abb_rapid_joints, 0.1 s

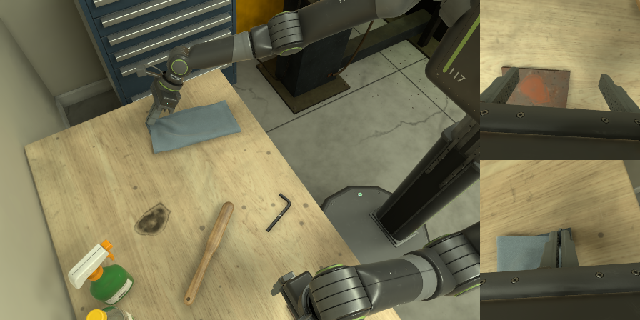R joints 35 37 36 54 -47 -19, 682 -535 27, 60 4 -80, -17 -97 -17, 4. L joints 46 0 78 6 -111 13, 642 140 171, 16 -5 -99, 0 -100 5, 110. Torso joints 877. Camera 773 162 892, -25 -44 -86, -87 49 0
T_ROB_R: MoveAbsJ [35.3,36.7,35.9,53.7,-46.6,-19.1], vmax, fine, tool0;
T_ROB_R: g_MoveTo 3.6;
T_ROB_L: MoveAbsJ [45.7,0.3,77.5,5.7,-111.4,12.9], vmax, fine, tool0;
T_ROB_L: g_MoveTo 110.0;
Set_torso [876.6];

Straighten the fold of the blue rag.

T_ROB_R: MoveAbsJ [35.9,36.6,34.7,53.9,-46.2,-19.9], vmax, fine, tool0;
T_ROB_R: g_MoveTo 18.6;
